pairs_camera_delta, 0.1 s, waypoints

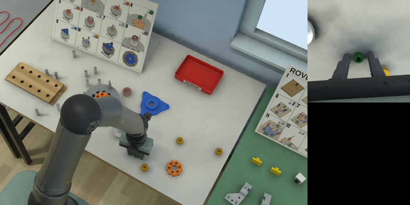R -64 189 1601, -3 52 85, 94 31 -15, 36. Base. Camera 2303, 3 -52 -86

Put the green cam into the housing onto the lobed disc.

position x=+0 y=-1 z=-1 rotation rx=+0.0 ry=-0.1 rz=-0.3 grip=-36 | base forward=+0 left=+0 turn_left=+0.0
